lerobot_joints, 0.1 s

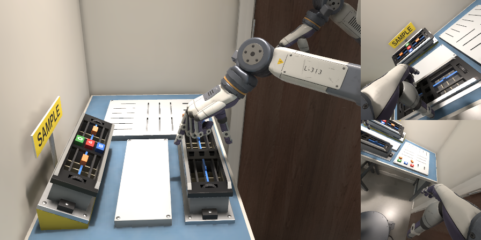R joints 15 12 -49 126 22 -94 21, 332 44 138, -20 2 -98, 71 69 -13, 96, tips 15 -12 123, 21 106 124, 4 106 125, -13 107 122, -28 104 102. L joints -51 13 41 133 13 -67 46, 191 508 84, 0 0 -100, -51 -86 0, 72, tips 15 12 123, 16 -106 124, 6 -44 75, -10 -40 66, -21 -39 59. Torso joints 830. Base. Camera -352 943 470, 74 -51 -44, -56 -83 1
{"right_j1.pos": 15.3, "right_j2.pos": 11.9, "right_j3.pos": -49.4, "right_j4.pos": 126.0, "right_j5.pos": 22.1, "right_j6.pos": -94.2, "right_j7.pos": 20.7, "right_grip.pos": 100, "right_thumb_x.pos": 15.0, "right_thumb_y.pos": -12.0, "right_thumb_z.pos": 123.1, "right_index_x.pos": 21.1, "right_index_y.pos": 105.7, "right_index_z.pos": 124.2, "right_middle_x.pos": 4.0, "right_middle_y.pos": 106.3, "right_middle_z.pos": 125.3, "right_ring_x.pos": -12.5, "right_ring_y.pos": 106.7, "right_ring_z.pos": 121.6, "right_little_x.pos": -28.1, "right_little_y.pos": 104.4, "right_little_z.pos": 102.2, "left_j1.pos": -50.8, "left_j2.pos": 12.9, "left_j3.pos": 41.3, "left_j4.pos": 133.4, "left_j5.pos": 12.8, "left_j6.pos": -66.5, "left_j7.pos": 45.7, "left_grip.pos": 75, "left_thumb_x.pos": 15.0, "left_thumb_y.pos": 12.3, "left_thumb_z.pos": 123.0, "left_index_x.pos": 15.6, "left_index_y.pos": -105.6, "left_index_z.pos": 123.8, "left_middle_x.pos": 6.3, "left_middle_y.pos": -43.8, "left_middle_z.pos": 75.0, "left_ring_x.pos": -9.7, "left_ring_y.pos": -40.0, "left_ring_z.pos": 65.9, "left_little_x.pos": -20.9, "left_little_y.pos": -38.7, "left_little_z.pos": 59.3, "t1.pos": 830.3, "forward.pos": 0.0, "left.pos": 0.0, "turn_left.pos": 0.0}

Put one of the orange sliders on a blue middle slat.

{"right_j1.pos": 15.3, "right_j2.pos": 11.9, "right_j3.pos": -49.4, "right_j4.pos": 126.0, "right_j5.pos": 22.2, "right_j6.pos": -94.2, "right_j7.pos": 20.7, "right_grip.pos": 100, "right_thumb_x.pos": 14.9, "right_thumb_y.pos": -12.0, "right_thumb_z.pos": 123.1, "right_index_x.pos": 21.1, "right_index_y.pos": 105.6, "right_index_z.pos": 124.3, "right_middle_x.pos": 3.9, "right_middle_y.pos": 106.3, "right_middle_z.pos": 125.3, "right_ring_x.pos": -12.6, "right_ring_y.pos": 106.7, "right_ring_z.pos": 121.6, "right_little_x.pos": -28.2, "right_little_y.pos": 104.3, "right_little_z.pos": 102.2, "left_j1.pos": -50.4, "left_j2.pos": 13.6, "left_j3.pos": 41.3, "left_j4.pos": 134.4, "left_j5.pos": 13.0, "left_j6.pos": -68.0, "left_j7.pos": 45.8, "left_grip.pos": 55, "left_thumb_x.pos": 15.0, "left_thumb_y.pos": -1.2, "left_thumb_z.pos": 124.5, "left_index_x.pos": 14.6, "left_index_y.pos": -94.6, "left_index_z.pos": 125.8, "left_middle_x.pos": 6.3, "left_middle_y.pos": -43.7, "left_middle_z.pos": 74.9, "left_ring_x.pos": -9.8, "left_ring_y.pos": -40.1, "left_ring_z.pos": 65.2, "left_little_x.pos": -20.6, "left_little_y.pos": -38.7, "left_little_z.pos": 59.3, "t1.pos": 830.3, "forward.pos": 0.1, "left.pos": 0.0, "turn_left.pos": 0.0}
